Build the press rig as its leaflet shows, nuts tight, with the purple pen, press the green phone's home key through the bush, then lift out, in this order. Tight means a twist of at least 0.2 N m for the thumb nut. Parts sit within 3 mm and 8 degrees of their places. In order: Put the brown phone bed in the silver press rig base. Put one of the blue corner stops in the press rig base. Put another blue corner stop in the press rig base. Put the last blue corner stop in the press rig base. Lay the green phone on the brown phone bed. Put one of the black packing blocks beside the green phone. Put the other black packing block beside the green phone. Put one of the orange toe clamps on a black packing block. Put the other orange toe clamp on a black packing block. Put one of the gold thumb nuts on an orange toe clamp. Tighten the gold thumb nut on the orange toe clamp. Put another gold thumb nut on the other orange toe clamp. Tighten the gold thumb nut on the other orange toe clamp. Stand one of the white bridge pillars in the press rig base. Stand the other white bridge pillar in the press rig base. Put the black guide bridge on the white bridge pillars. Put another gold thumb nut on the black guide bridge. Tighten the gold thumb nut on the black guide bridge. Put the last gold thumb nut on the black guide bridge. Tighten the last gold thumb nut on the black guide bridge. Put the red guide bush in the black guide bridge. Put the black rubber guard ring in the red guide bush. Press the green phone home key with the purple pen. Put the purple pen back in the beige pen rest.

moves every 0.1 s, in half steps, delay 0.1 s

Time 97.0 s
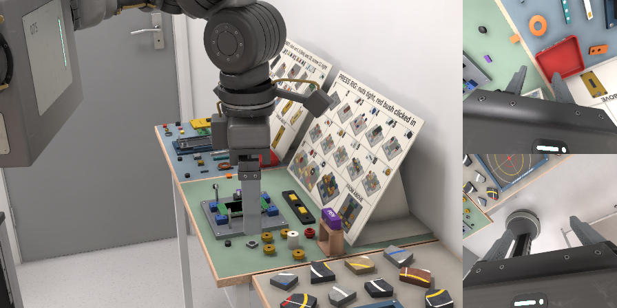C522 R501590425500600500498500400110e449495400 L505652642500600499543501590050e458553664

L505492617502464499500e475492520
L505488617500464500500
L505492610500466500500
L505514585502474499500
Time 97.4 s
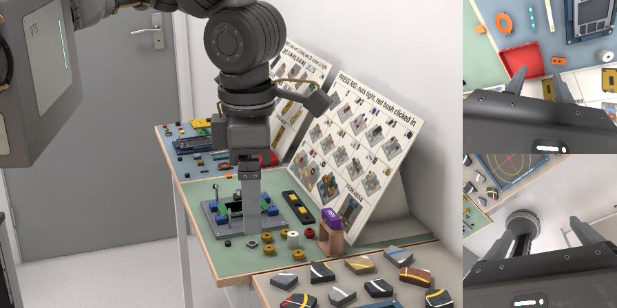C522 R501590425500600500498500400110e448495400 L506650665500600499519501598050e453552668

L505540558502482499500
L504562529
L503570510
L501564502
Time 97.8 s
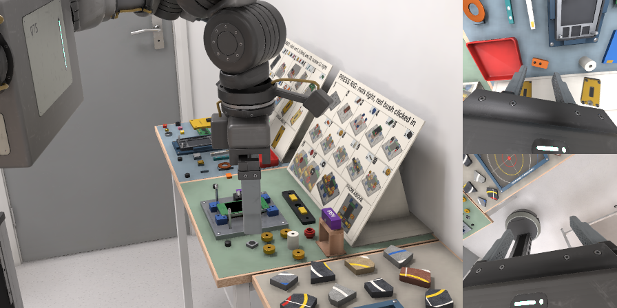C522 R501590425500600500498500400110e448495400 L507659676500600499508501600050e454557666

L498548501
L498528501
hold
hold
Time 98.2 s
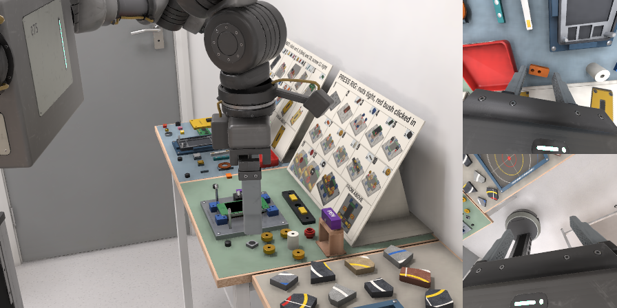C522 R501590425500600500498500400110e449495400 L507668676500600500508500600050e456564664

L500500497
L503510498
L503520498
L502522499
L502518499
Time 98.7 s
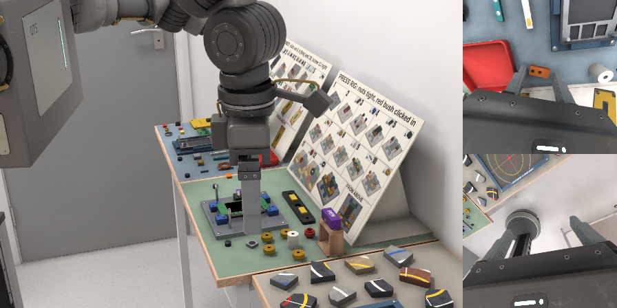C522 R501590425500600500498500400110e449495400 L507670676500600500508500600050e457565663

L500510500
hold
hold
L500500500500500500460
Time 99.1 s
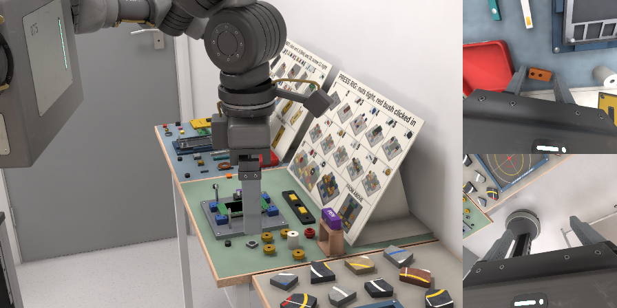C522 R501590425500600500498500400110e449495400 L507672676500600500508500600050e458567662

L500500500500500500460
L500500500501500502460
L500500500500500500460
L502496499
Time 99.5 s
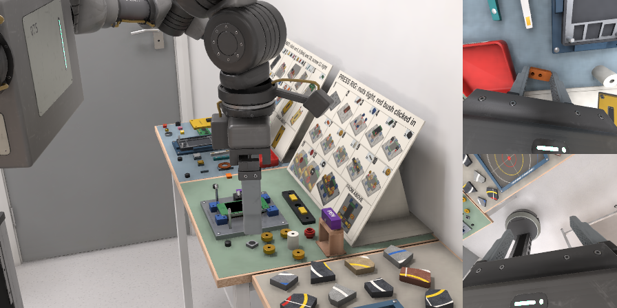C522 R501590425500600500498500400110e449495400 L507672676500600500508500600040e458567662

L499474498500500500500
L499448498e493458515
L499416498500504500500
L500402493500508500500
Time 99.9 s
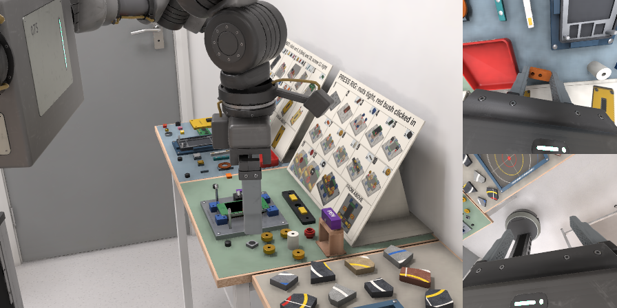C522 R501590425500600500498500400110e449495400 L507666676500600500508500600040e457563664

L498422477500520500500
L495456462500532503500
L493486453500542503500
L493498453500542500500
